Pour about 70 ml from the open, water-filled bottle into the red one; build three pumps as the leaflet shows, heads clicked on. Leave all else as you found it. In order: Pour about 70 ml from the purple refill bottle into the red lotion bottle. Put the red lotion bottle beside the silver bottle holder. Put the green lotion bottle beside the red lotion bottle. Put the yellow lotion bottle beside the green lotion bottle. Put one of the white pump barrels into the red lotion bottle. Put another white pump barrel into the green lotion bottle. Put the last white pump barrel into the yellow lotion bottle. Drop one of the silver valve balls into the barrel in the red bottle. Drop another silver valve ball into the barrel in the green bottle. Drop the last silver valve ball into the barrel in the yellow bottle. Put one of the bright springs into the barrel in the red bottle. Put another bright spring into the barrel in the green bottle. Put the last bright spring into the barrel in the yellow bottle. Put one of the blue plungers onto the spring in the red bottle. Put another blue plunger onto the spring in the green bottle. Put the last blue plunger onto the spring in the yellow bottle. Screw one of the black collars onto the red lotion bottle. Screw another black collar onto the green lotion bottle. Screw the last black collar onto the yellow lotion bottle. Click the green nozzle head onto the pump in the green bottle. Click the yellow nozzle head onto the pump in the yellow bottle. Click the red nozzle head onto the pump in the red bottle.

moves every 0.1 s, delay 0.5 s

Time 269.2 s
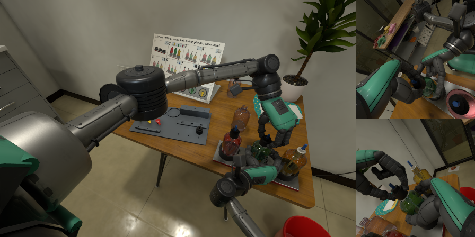C545 R563617324534526590594501465055t515508624i524577625m507578625r490542556l478542551e563605217 L563602324504600498459503591021t515473624i524435626m507439625r490457555l478458550e478548318 E527539

Lt500504500i500497500m500497500
Lt500507500i499492500m500488500r500501502l500501501
Lt500504500i499492499m500487500r500502506l501502505
Li500496500m500491500r500501505l501501504
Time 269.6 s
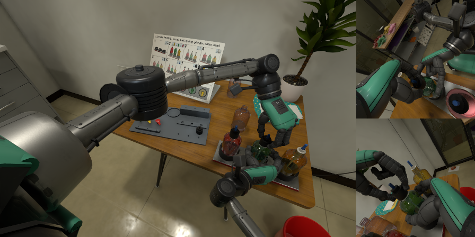C545 R563617324534526590594501465055t515508624i524577625m507578625r490542556l478542551e563605217 L563602324504600499459503591024t515474625i524433626m507437625r490457555l478458550e478548318 E527539

Li501500500m500499500r500501507l501501506
Li500502500
Lr500501504l500501504
L500500500500494500500l500500502
